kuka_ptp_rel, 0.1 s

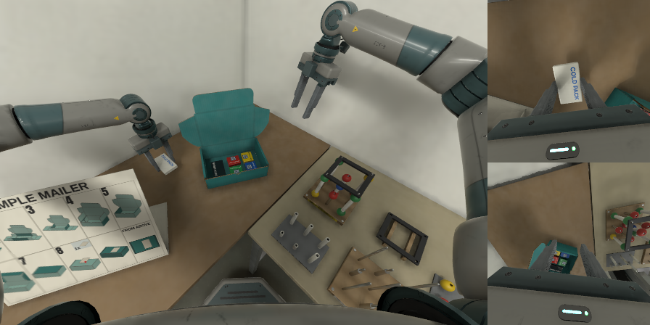R joints 96 38 -85 82 -79 94 -67, 682 -228 255, -3 14 -99, -92 -38 -2, 60. L joints 89 49 -104 100 -93 75 -83, 610 308 59, 0 0 -100, 71 -71 0, 57. Torso joints 753. Base. Head -2 50. Camera 134 -2 623, 64 -2 -77, -4 -100 0

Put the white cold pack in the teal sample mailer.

L: PTP_REL {A1 0.85, A2 -0.43, A3 0.53, A4 1.54, A5 0.50, A6 1.02, A7 -0.34}
L: GRIP(47.2)
